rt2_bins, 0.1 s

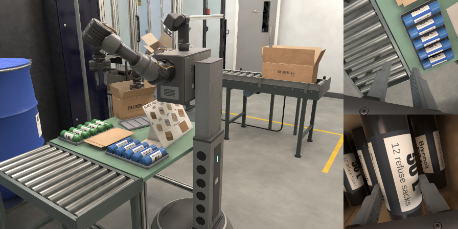R 685 -361 156, 9 -5 -99, -44 -90 0, 53. L 361 366 462, 0 0 -100, -70 -71 0, 30. Base. Camera -799 1568 826, 49 -81 -32, -86 -51 -2

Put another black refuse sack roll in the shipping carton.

0 128 128 110 128 128 128 155 128 128 128 128 128 128 185 128 128 128
